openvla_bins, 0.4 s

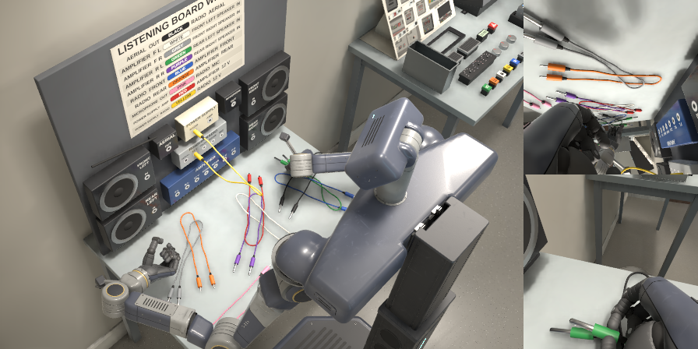R 104 -33 1989, -43 28 86, 74 -44 52, 1, tips 18 34 107, 19 56 109, 6 45 63, -10 42 56, -22 41 51. L -264 181 1630, 30 -88 36, -44 -46 -77, 12, tips 17 -28 106, 17 -67 108, 6 -43 74, -10 -40 66, -21 -40 59. Base. Camera 1571, 2 -62 -79

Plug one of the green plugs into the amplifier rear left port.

91 165 76 118 117 131 0 128 128 128 128 127 128 128 128 128 127 129 127 128 128 128 128 128 128 128 128 128 31 128 128 128 128 128 128 128 128 128 128 128 128 128 128 128 128 128 128
